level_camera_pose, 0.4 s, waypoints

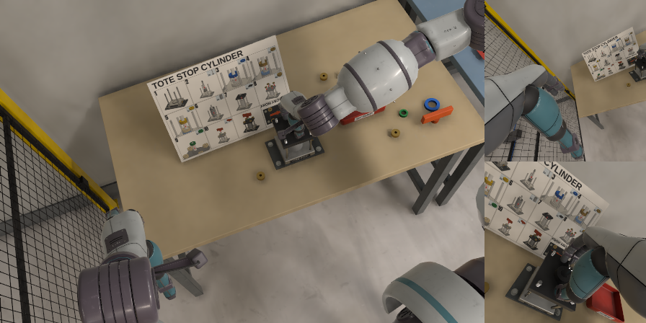R 9 1197 725, -1 100 4, -32 -4 95, 52, tips 21 22 153, 34 94 155, 9 94 154. L -254 754 210, 0 100 0, 52 0 -85, 119, tips 21 14 152, 30 -130 154, 6 -130 154. Base. Camera 1350, -11 89 45, 99 12 0
R502799431499600504468496595052t500500500i500500500m500500500 L436688303500600500552500415119t500500500i500500500m500500500 B500500500

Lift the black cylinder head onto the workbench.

R502800431499600504468496595026t500514500i500486500m500486500 L437688303
